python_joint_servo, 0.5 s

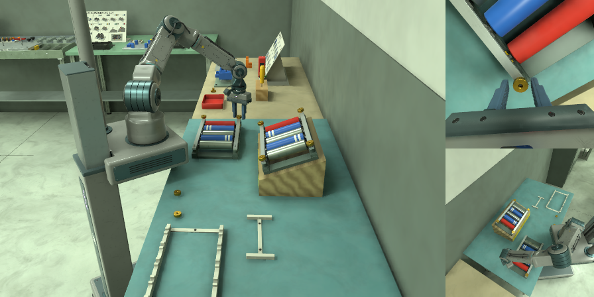R joints -52 60 -51 98 58 53 131, 574 159 914, 0 0 -100, -42 91 0, 38. Torso joints 613. Base. Camera -359 -1313 1637, 44 77 -46, 86 -51 -3
arm.servo_j([-0.903, 1.051, -0.896, 1.702, 1.012, 0.920, 2.291])
arm.gripper.move(0.038)
torso.move(0.613)
base.move(0.000, 0.000, 0.000)

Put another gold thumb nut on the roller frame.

arm.servo_j([-0.908, 0.969, -0.925, 1.771, 0.960, 0.925, 2.213])
